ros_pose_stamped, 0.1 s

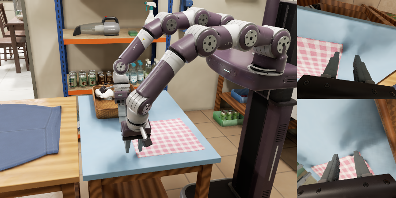R 579 16 839, 1 34 -94, -33 -88 -33, 37. L 579 229 836, 1 -33 -94, 100 0 0, 36. Base. Camera 756 1064 1398, -24 -89 -40, -97 25 3
right_pose: {position: {x: 0.5789, y: 0.0158, z: 0.8387}, orientation: {x: -0.970, y: 0.168, z: 0.025, w: 0.172}}
right_gripper: {position: 0.0366}
left_pose: {position: {x: 0.5792, y: 0.2287, z: 0.8362}, orientation: {x: 0.695, y: 0.698, z: -0.118, w: 0.122}}
left_gripper: {position: 0.0364}
base: {forward: 0.0000, left: 0.0000, turn_left: 0.000}

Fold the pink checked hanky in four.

right_pose: {position: {x: 0.5764, y: 0.0058, z: 0.8633}, orientation: {x: -0.945, y: 0.280, z: 0.042, w: 0.162}}
right_gripper: {position: 0.0408}
left_pose: {position: {x: 0.5776, y: 0.2308, z: 0.8611}, orientation: {x: 0.696, y: 0.699, z: -0.114, w: 0.123}}
left_gripper: {position: 0.0413}
base: {forward: 0.0001, left: 0.0002, turn_left: 0.000}
